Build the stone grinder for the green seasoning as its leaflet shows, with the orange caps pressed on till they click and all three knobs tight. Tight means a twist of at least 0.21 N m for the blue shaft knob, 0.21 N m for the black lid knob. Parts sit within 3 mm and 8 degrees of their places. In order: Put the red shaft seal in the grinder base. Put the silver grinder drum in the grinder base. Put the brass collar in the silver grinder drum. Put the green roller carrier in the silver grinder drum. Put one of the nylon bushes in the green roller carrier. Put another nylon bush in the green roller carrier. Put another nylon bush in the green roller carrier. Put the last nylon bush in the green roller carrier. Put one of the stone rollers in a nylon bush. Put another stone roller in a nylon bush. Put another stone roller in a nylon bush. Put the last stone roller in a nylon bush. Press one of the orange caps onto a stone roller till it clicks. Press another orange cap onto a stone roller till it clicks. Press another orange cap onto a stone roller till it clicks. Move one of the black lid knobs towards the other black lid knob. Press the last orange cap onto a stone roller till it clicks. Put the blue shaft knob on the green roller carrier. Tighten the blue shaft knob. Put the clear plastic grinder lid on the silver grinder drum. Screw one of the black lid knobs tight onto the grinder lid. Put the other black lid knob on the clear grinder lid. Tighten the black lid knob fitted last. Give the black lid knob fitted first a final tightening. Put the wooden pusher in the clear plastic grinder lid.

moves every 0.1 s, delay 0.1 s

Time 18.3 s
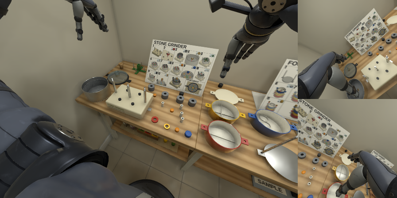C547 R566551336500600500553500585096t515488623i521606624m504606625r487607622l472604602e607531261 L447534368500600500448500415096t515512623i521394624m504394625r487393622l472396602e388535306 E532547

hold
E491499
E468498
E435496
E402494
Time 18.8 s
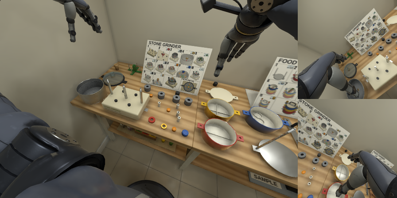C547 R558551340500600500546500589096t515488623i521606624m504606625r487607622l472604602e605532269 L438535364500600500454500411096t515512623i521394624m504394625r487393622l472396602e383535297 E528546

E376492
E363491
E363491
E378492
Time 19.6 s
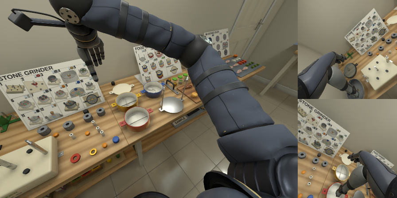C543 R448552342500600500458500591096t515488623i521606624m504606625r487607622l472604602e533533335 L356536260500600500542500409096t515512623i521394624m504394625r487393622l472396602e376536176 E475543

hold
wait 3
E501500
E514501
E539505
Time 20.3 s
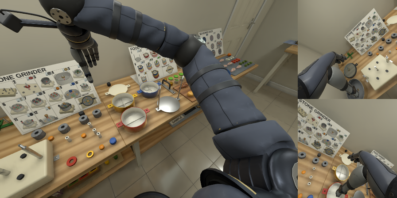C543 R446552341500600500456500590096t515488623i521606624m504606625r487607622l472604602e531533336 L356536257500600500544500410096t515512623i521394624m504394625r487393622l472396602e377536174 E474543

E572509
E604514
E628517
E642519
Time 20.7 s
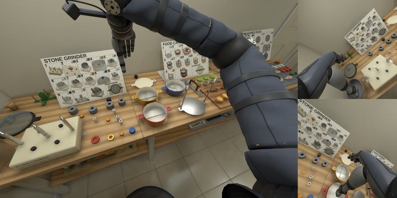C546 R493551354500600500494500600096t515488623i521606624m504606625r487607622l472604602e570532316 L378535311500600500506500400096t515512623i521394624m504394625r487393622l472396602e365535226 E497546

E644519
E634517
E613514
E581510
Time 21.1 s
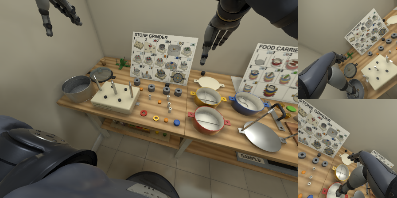C550 R557550342500600500546500589096t515488623i521606624m504606625r487607622l472604602e604530270 L436533364500600500455500411096t515512623i521394624m504394625r487393622l472396602e382534297 E527550

E546506
hold
hold
hold
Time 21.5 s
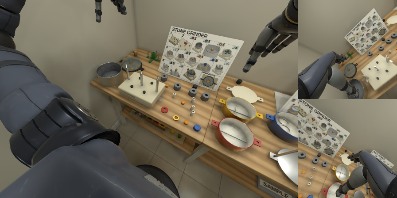C552 R580549327500600500564500577096t515488623i521606624m504606625r487607622l472604602e611530248 L467533375500600500436500423096t515512623i521394624m504394625r487393622l472396602e399533322 E540552

hold
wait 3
R500498500
R500495500e500495500 Le500501502
R500492500e500492500 Le499502503
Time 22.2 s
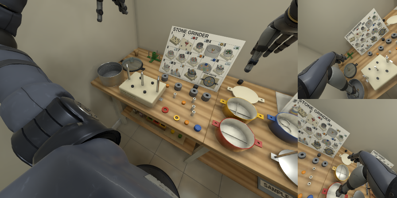C552 R580549327500600500564500577096t515488623i521606624m504606625r487607622l472604602e611530247 L467533375500600500436500423096t515512623i521394624m504394625r487393622l472396602e399533322 E540552

R500490499e501490500 L500501499e499503504
R500488499e500488500 Le500504504
R500485500e500485500 Le501505505
R500484500e500483500 Le502506506
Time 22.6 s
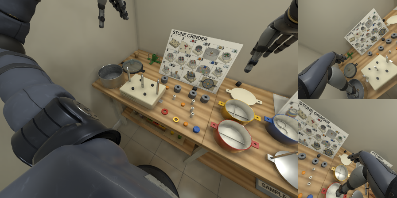C552 R580549327500600500564500577096t515488623i521606624m504606625r487607622l472604602e611530247 L467538375500600500436500423096t515512623i521394624m504394625r487393622l472396602e399539323 E540552

R500482500e500481500 Le503507507
R500480500e500481500 L500501500e504508507
R500479500e500480500 Le505509507
R500479500e500479500 Le507510507
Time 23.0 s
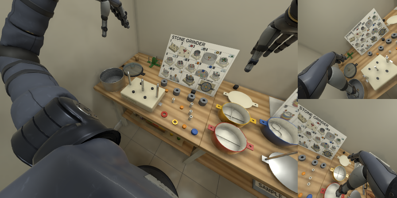C552 R580549327500600500564500577096t515488623i521606624m504606625r487607622l472604602e611531247 L467546375500600500436500423096t515512623i521394624m504394625r487393622l472396602e400551326 E540552

R500479499e500479500 Le508509506
R500479499e500479500 Le507508504
R500479500e500480500 Le507506502
R500480500e500480500 Le507505501
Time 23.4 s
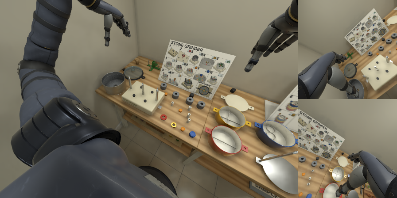C552 R580549327500600500564500577096t515488623i521606624m504606625r487607622l472604602e610529247 L467557375500600500436500423096t515512623i521394624m504394625r487393622l472396602e404566329 E540552

R500482500e501481500 Le506503499
R500483500e501482500 Le505502498
R501485499e501485500 L500499500e504501498
R501488499e500488499 Le503500498
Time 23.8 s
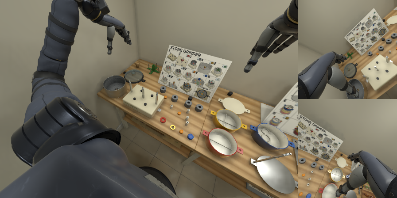C552 R580549327500600500564500577096t515488623i521606624m504606625r487607622l472604602e611531247 L467564375500600500436500423096t515512623i521394624m504394625r487393622l472396602e406574328 E540552

R500490500e500490500 Le502499498
R500492500e500493500
Re500496500
hold
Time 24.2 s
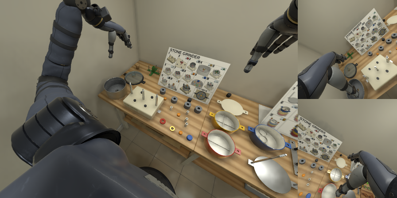C552 R580549327500600500564500577096t515488623i521606624m504606625r487607622l472604602e611530247 L467568375500600500436500423096t515512623i521394624m504394625r487393622l472396602e407578328 E540552

R500499500
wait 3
Lm500503500
Li498500500m500520498r500513502l500503502
Li496500500m500547483r501546492l502524507
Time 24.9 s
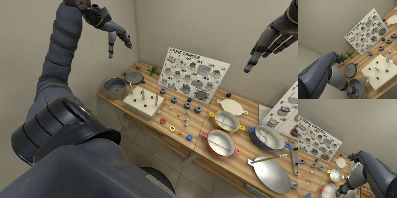C552 R580549327500600500564500577096t515488623i521606624m504606625r487607622l472604602e611530247 L467568375500600500436500423096t515512623i521394624m504396625r487394622l472396602e407578327 E540552

Li495500500m502555459r502561468l506556494
Lm502538455r502548450l507560465
Li498500500m502514469r502520459l504536454
Ll501507468
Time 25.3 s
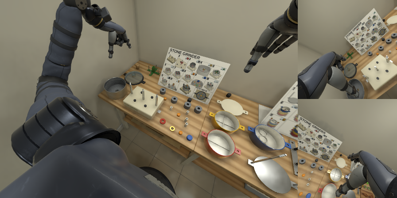C552 R580549327500600500564500577096t515488623i521606624m504606625r487607622l472604602e611530247 L467568375500600500436500423071t515512623i516396624m506456582r490460581l479460583e407578327 E540552

Lm500500496l500499487
Lr500500495l501499495
Li501500500m500500501
Li503500500m499498515r500500498
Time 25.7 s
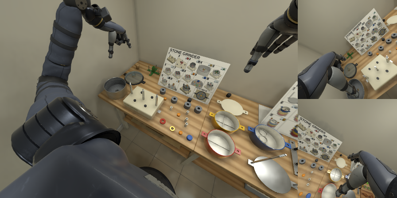C552 R580549327500600500564500577096t515488623i521606624m504606625r487607622l472604602e611530247 L467568375500600500436500423072t515512623i515395624m506456575r490461568l479461561e407578327 E540552

Li506499500m499482537r500499499
Li507499500m500451546
Lm501443532
Lm501462511
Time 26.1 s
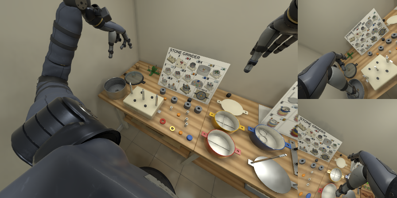C552 R580549327500600500564500577096t515488623i521606624m504606625r487607622l472604602e611530247 L467568375500600500436500423094t515512623i523394624m505413625r490460567l479461560e407578327 E540552

Lm501480500
hold
Lt500499500i500503501m500502500
L503501497t500490501i500514501m500512500
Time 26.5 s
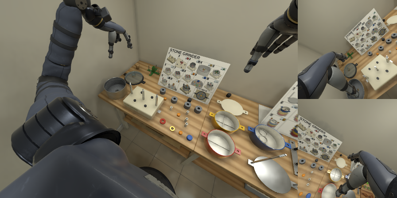C552 R580549327500600500564500577096t515488623i521606624m504606625r487607622l472604602e611530247 L467568375500600500436500423096t515512623i524394624m506394625r490460567l479461560e407578327 E540552

L506504495t500486501i500516501m500512500e497499498
L512510491500499500500t500485501i500512500m500512500e494498495
L518514486t500487500i500511500m500512500e495500495
L524518482500499500500t500494500i500505500m500505500
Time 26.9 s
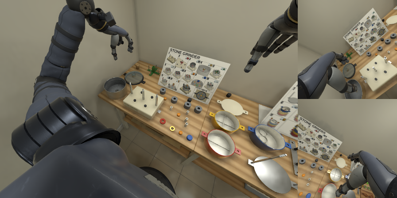C552 R580549327500600500564500577096t515488623i521606624m504606625r487607622l472604602e611530247 L471571372500600500437500422071t515497624i523411625m506410625r490460567l479461560e406578326 E540552

L528521480500499500500t500494500i500505500m500505500
L529522480500498500500t500493500r500500499l500500499
L528523479t500499500i500501500m500501500
L528522479500499499500t500494500i500504500m500503500
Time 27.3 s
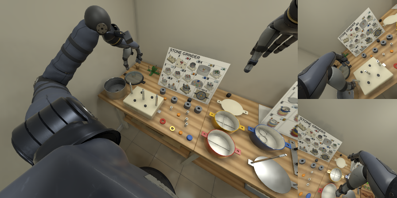C552 R580549327500600500564500577096t515488623i521606624m504606625r487607622l472604602e611530247 L483580364499600500439499421056t515488624i523417625m506417625r490460566l479461559e406578326 E540552

L529522480500498499500t500501500i500501500m500501500
L529522481
L529523480500498500500i500498500l500500501e512497512
L529523480e523515514
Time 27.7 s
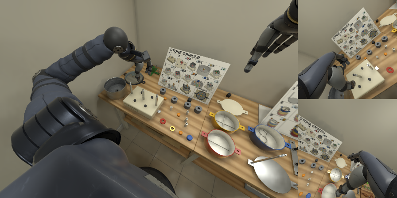C552 R580549327500600500564500577096t515488623i521606624m504606625r487607622l472604602e611530247 L495590355499600500441500420054t515488624i523419625m506418625r490460566l479461559e407574328 E540552

L530522479500499499500
L528523480500499499500
L527524481500498500500
L523527483
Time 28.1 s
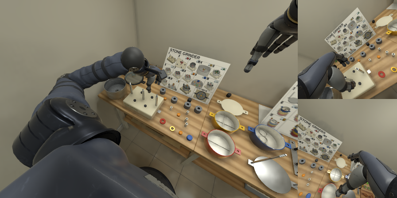C552 R580549327500600500564500577096t515488623i521606624m504606625r487607622l472604602e610530247 L508600346500600500442500418056t515489624i523418625m506418625r490460566l479461560e418584334 E540552

L519531484500499500500
L514535487500499500500
L511538490500498499500
L509540491
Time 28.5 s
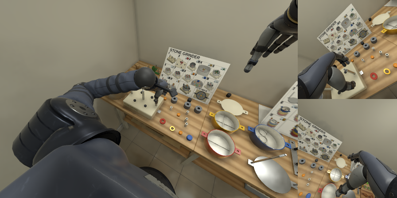C552 R580549327500600500564500577096t515488623i521606624m504606625r487607622l472604602e610530247 L515614340500600500444500417056t515489624i523418625m506418625r490460566l479461560e427595333 E540552

L509540491500499500500
L510539492500499500500
L510539492500498500500e504521482
L509537492e504520483
